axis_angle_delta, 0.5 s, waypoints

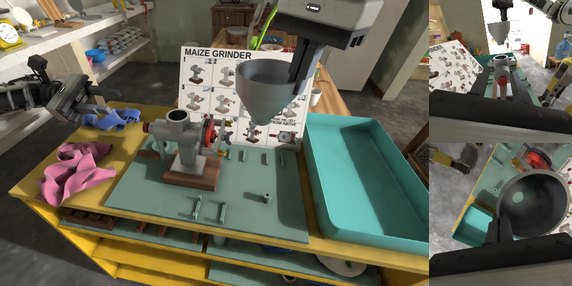R 445 -60 321, 0 6 -100, 68 73 4, 2. L 484 329 227, -2 -100 0, -94 2 -33, 40. Base. Camera 122 15 470, 73 13 -67, 18 -98 0

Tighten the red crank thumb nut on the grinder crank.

right position: 1.3 15.8 1.4; rotation: 0.10 -0.02 0.99 9.7; gripper: 0.0
left position: 0.0 0.0 0.0
base: 0.0 0.0 0.0
